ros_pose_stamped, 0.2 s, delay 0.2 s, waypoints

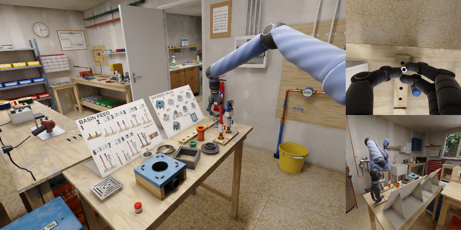R 174 -1145 46, -6 2 -100, -65 76 6, 0, tips 0 -14 158, 15 14 161, -15 4 157. Base. Camera 639 89 560, -10 -93 -35, -99 14 -7
pose: {position: {x: 0.1735, y: -1.1447, z: 0.0459}, orientation: {x: 0.345, y: -0.938, z: -0.022, w: 0.025}}
gripper: {position: 0.0000}
thumb: {thumb_x: 0.0000, thumb_y: -0.0137, thumb_z: 0.1582}
index: {index_x: 0.0152, index_y: 0.0135, index_z: 0.1608}
middle: {middle_x: -0.0152, middle_y: 0.0035, middle_z: 0.1572}
base: {forward: 0.0000, left: 0.0000, turn_left: 0.000}

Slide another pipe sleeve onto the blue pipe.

pose: {position: {x: 0.1776, y: -1.1150, z: 0.1359}, orientation: {x: 0.344, y: -0.938, z: -0.023, w: 0.025}}
thumb: {thumb_x: 0.0000, thumb_y: -0.0080, thumb_z: 0.1552}
index: {index_x: 0.0152, index_y: 0.0052, index_z: 0.1567}
middle: {middle_x: -0.0152, middle_y: 0.0041, middle_z: 0.1571}
